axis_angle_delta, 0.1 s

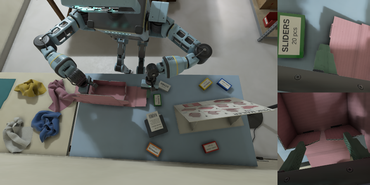R 546 -134 84, 1 -1 -100, 99 12 1, 79. L 501 258 33, 49 -3 -87, 7 -99 8, 0. Base. Camera 810 310 980, -32 -12 -94, -20 98 -6

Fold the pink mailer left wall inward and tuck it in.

right position: 0.0 -0.1 -1.2; rotation: -0.13 0.94 -0.32 0.9; gripper: 8.0
left position: 0.3 -0.5 1.4; rotation: -0.47 0.82 0.33 9.1; gripper: 0.0
